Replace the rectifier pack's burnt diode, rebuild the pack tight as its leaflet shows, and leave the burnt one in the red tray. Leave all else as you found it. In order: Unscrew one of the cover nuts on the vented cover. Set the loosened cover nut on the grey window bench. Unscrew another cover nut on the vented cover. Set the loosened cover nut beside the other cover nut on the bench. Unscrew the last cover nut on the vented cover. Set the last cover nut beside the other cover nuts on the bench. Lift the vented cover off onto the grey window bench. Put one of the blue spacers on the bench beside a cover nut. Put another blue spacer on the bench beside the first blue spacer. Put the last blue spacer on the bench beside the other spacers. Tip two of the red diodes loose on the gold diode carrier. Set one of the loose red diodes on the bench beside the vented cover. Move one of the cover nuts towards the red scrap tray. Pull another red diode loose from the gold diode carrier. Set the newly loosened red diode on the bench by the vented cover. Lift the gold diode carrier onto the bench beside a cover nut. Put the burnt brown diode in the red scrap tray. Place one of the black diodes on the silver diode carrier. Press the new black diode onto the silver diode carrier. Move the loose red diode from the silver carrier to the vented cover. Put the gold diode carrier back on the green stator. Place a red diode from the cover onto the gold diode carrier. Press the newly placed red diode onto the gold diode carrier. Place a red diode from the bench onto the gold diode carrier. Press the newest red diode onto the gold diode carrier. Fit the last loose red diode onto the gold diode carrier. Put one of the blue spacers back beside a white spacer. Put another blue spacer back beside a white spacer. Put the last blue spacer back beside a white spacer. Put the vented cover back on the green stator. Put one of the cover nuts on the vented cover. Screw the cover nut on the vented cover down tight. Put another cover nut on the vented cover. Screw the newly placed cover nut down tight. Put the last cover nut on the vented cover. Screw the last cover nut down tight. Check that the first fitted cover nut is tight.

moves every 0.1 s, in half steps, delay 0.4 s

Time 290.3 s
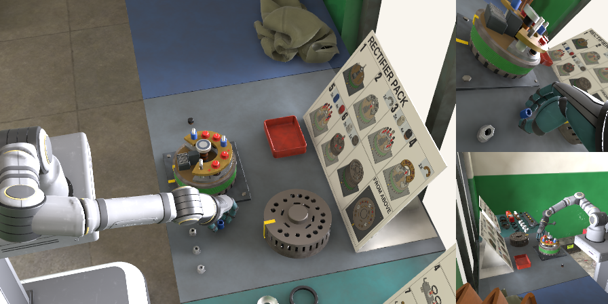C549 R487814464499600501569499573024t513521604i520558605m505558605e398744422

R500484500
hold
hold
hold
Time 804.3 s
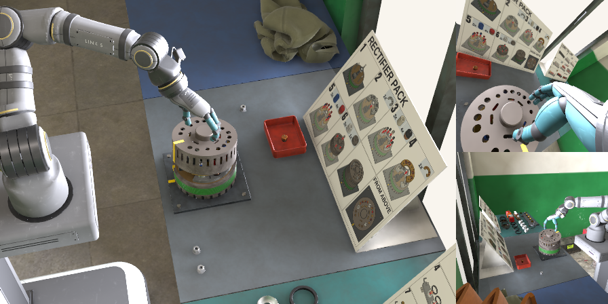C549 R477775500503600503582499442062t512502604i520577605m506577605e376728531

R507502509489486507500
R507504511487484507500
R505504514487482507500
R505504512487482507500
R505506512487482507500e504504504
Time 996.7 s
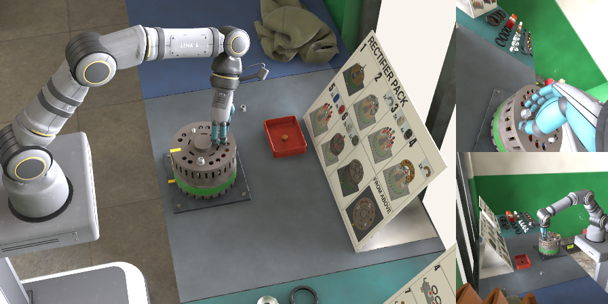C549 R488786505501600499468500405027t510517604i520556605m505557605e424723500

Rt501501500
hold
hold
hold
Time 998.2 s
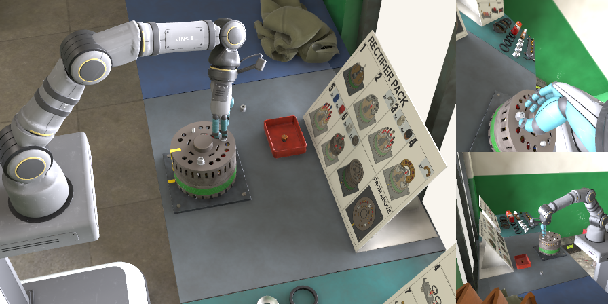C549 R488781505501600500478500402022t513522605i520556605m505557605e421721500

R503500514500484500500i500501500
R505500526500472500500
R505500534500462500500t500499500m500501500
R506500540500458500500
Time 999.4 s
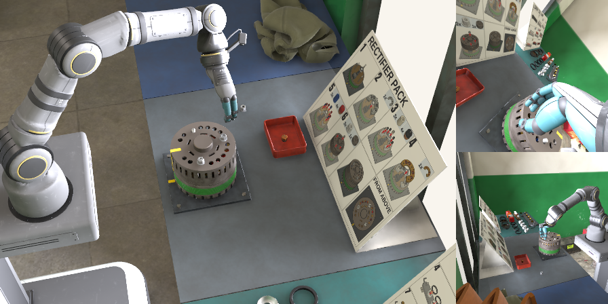C549 R491780518501600500529499404024t512521605i520558606m505558606e416718501

R510510543500456500500
R513514547500456500500
R513518549502456498500
R513522549502456498500
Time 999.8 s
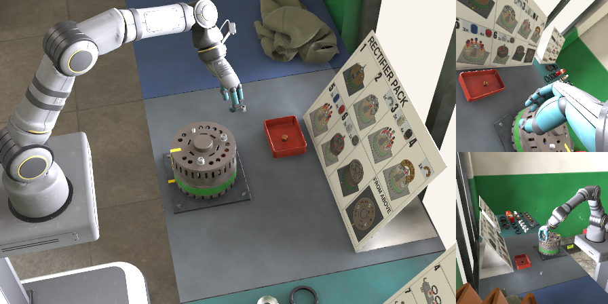C549 R493781527501600500558500418024t512521605i520558606m505558606e414717502

R513526547502456500500
R513528547500456500500
R513530545500456500500
R510530543502456500500
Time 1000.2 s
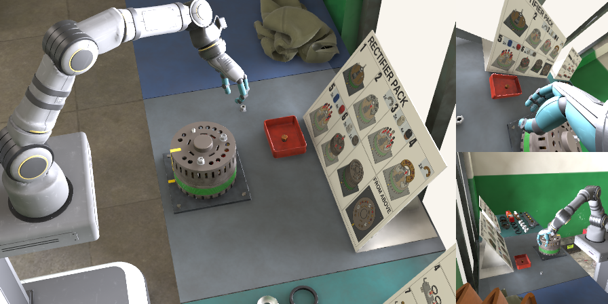C549 R495784537501600500578500438024t512521605i520558606m505558606e414717503

R510532539502456500500
R509532533502456500500
R509530529500456500500
R509528527502456500500
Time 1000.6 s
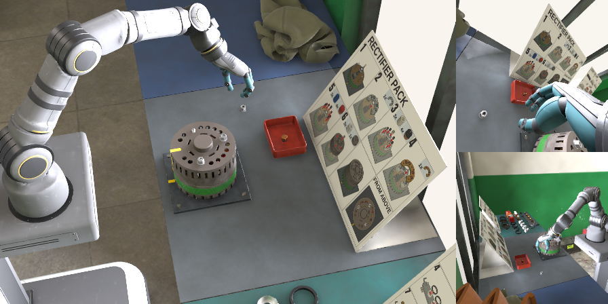C549 R497789545500600500591500459024t512521605i520558606m505558606e416719504

R508528523502456500500
R506528519502456500500
R506530518500456500500
R505538514502460500500e524512483
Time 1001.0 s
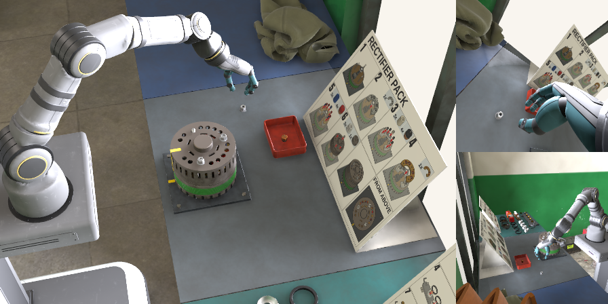C549 R499795552500600501599500487024t512521605i520558606m505558606e418720503

R503546508502466500500
R502544502502478500500
R500532500500488500500
R500518498
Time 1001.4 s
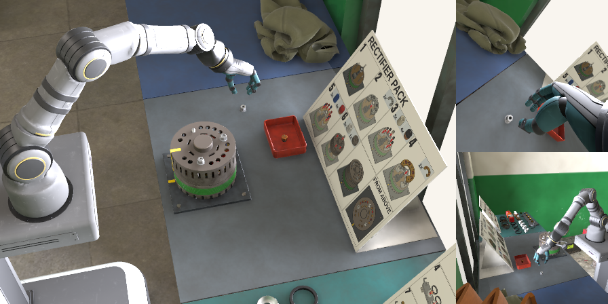C549 R500801556500600501599500515024t512521605i520558606m505558606e420721502

R500506498500498500500
hold
hold
hold
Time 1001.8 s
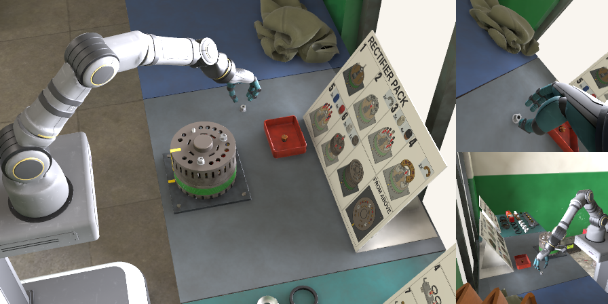C549 R501808557500600501596500528024t512521605i520558606m505558606e424724500

R500504498
R502508498500502500500
R502512500
R502516500500504500500
R500518498500504500500
R500518498502504500500
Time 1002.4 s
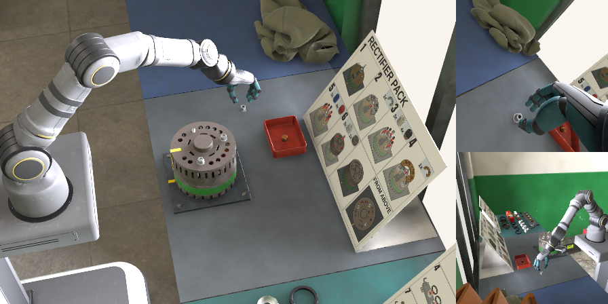C549 R501809557500600501596500529024t512521605i520558606m505558606e424724500

R500518498502504500500
R500518498500504500500
R502516498
R502510498500502500500
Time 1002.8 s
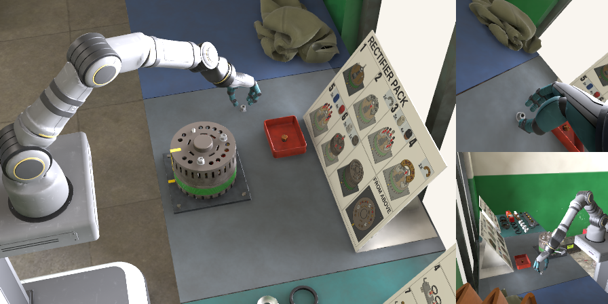C549 R501812557500600501597500526024t512521605i520558606m505558606e425725502

R502506498
hold
hold
hold
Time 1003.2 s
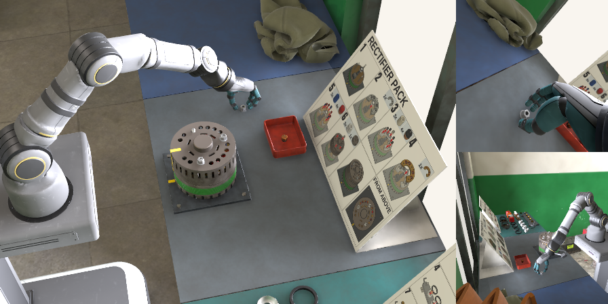C549 R501815557500600501597500524024t512521605i520558606m505558606e425727504

Rt500504500i500496500m500497500
Rt500506500i500494500m500494500
hold
Rt500505500i500494500m500494500
Ri500497500m500497500
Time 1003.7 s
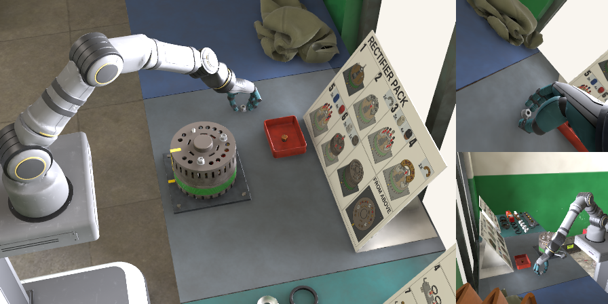C549 R501816556500600501597500524024t512521605i520558606m505558606e425727504

Rt501505499i499497499m500497499
Rt501511497i499494498m500495498
Rt502516494i498492497m500492496
Ri499492497
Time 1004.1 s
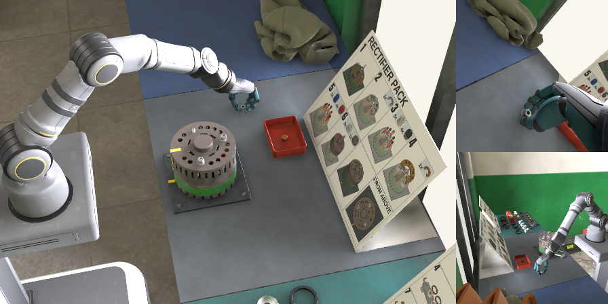C549 R501816556500600501597500524012t513527605i520552606m505552606e425727504

Ri498491497m499492496
Rt501514495
hold
hold
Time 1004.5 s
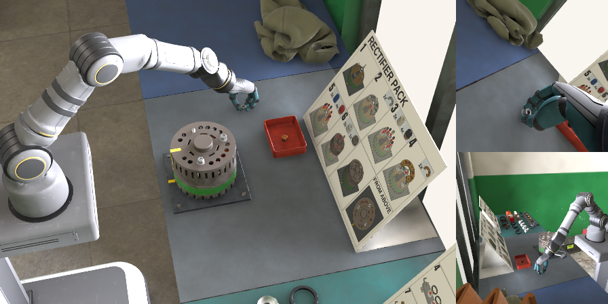C549 R501816556500600501597500524007t513530604i520550605m505550605e425727504

R500480498500496500500
R500462498500488500500
R500442496500476500500
R497434494500466500500
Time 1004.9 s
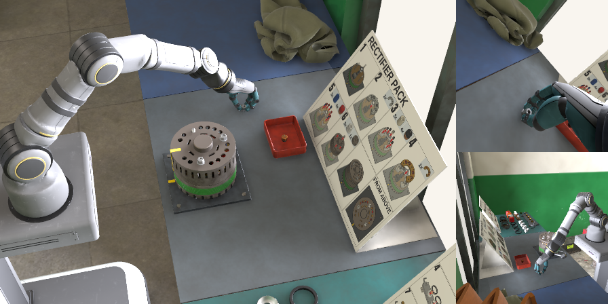C549 R501816556500600501597500524006t512531604i520550605m505549605e425727504

R497434490500458500500
R493444489500456500500
R492454485500456500500
R490460483502456500500
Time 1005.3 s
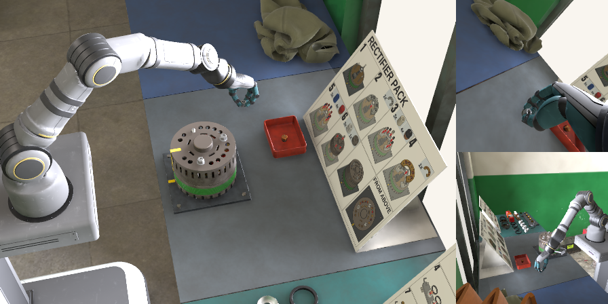C549 R501809556500600501594500533006t512531604i520550605m505549605e425723498

R488464481502454502500
R488466479500454502500
R488470479500454502500e519522434
R488472477500454500500
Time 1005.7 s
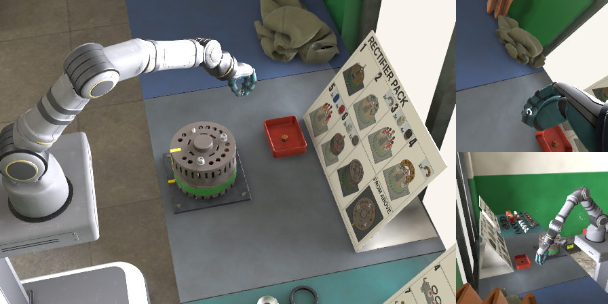C549 R500800555500600501584500555006t512531604i520550605m505549605e426722489

R488472477502456500500
R486474477502456500500
R485476475500454502500t503514495m500495498
R485476473500454502500
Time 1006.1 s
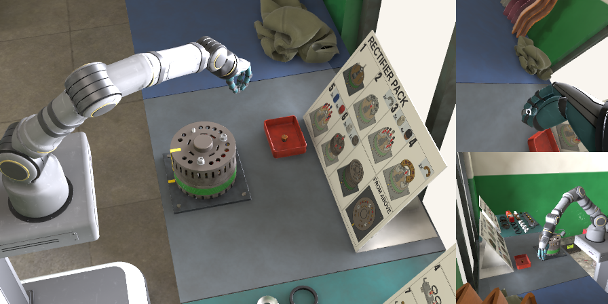C549 R497793552499600501564500577005t512531604i520550605m504548604e428723477

R485476471500456500500
R481476470500456500500
R481478470500454500500
R479478468500454502500e514530478
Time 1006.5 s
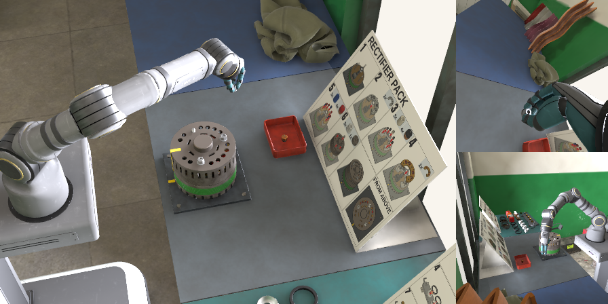C549 R494788547499600501536499593005t512531604i520550605m504547604e432730466

R481480468500456502500
R478482466500456502500
R478484466500456500500
R480486464498456500500
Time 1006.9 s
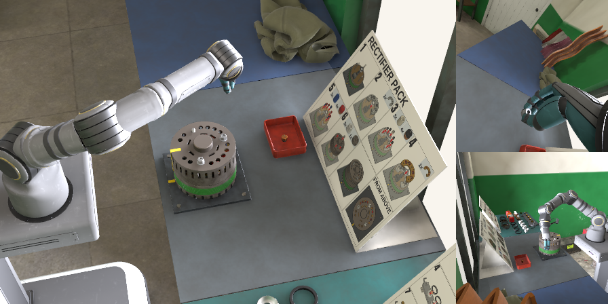C549 R491784543499600501512499599005t512531604i520550605m505547604e433733462

R480488464498456500500
R480490466498454502500
R479494468500454502500
R479498468500456500500
